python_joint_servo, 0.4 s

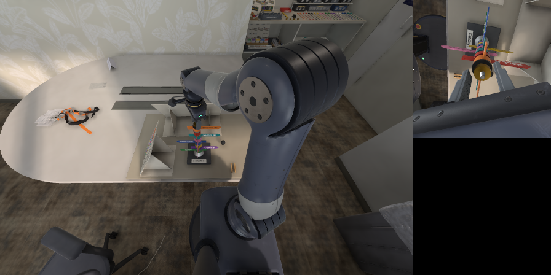R joints -29 23 90 1 66 92, 424 201 324, 0 1 -100, 90 44 1, 42. Torso joints 545. Base. Head 0 56. Camera 12 154 818, 56 0 -83, 0 -100 0
arm.servo_j([-0.498, 0.402, 1.569, 0.010, 1.159, 1.608])
arm.gripper.move(0.042)
torso.move(0.545)
base.move(0.000, 0.000, 0.000)
head.move(-0.002, 0.979)

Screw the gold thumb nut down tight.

arm.servo_j([-0.501, 0.404, 1.569, 0.003, 1.159, 1.109])
